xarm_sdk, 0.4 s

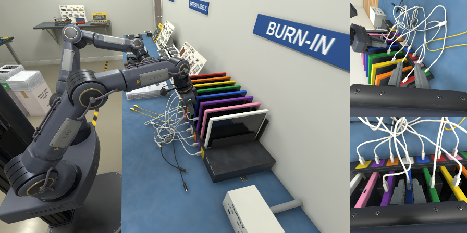R 653 -34 155, 31 0 -95, 1 100 0, 16. L 539 189 199, 36 -70 -61, -28 55 -79, 24. Base. Camera 432 -585 607, 20 74 -64, 97 -24 1
right.set_servo_cartesian([653.2, -34.5, 155.2, -179.8, 17.9, 179.6])
right.set_gripper_position(123)
left.set_servo_cartesian([538.6, 189.1, 199.1, -127.9, 0.1, -153.1])
left.set_gripper_position(184)
base.move(0.0, 0.0, 0.0)

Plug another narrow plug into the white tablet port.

right.set_servo_cartesian([643.3, -35.9, 183.4, -179.8, 17.8, 179.6])
left.set_servo_cartesian([538.8, 189.1, 199.1, -128.0, 0.1, -153.1])
base.move(0.1, 0.0, 0.0)
